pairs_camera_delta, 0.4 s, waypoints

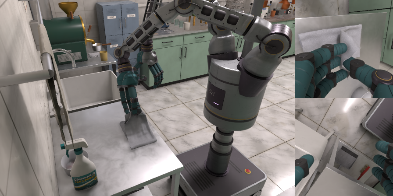R -3 -133 1579, 1 85 52, 86 26 -44, 150, tips 0 -90 232, 37 88 235, 0 88 235, -37 88 235. L -80 74 1244, 21 98 -3, 29 -9 -95, 0, tips 0 11 232, 37 -5 233, 0 -17 236, -37 -2 233. Camera 1695, 0 -86 -52

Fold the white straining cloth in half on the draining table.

R: position x=+0 y=+0 z=+0 grip=+1 thumb thumb_x=+0 thumb_y=-1 thumb_z=+1 index index_x=+0 index_y=+0 index_z=+0 middle middle_x=+0 middle_y=+0 middle_z=+0 ring ring_x=+0 ring_y=+0 ring_z=+0 | L: position x=-4 y=-3 z=+6 rotation rx=-3.1 ry=+0.6 rz=-1.0 thumb thumb_x=+0 thumb_y=-10 thumb_z=-5 index index_x=+0 index_y=+0 index_z=+0 middle middle_x=+0 middle_y=+11 middle_z=-4 ring ring_x=+0 ring_y=+0 ring_z=+0
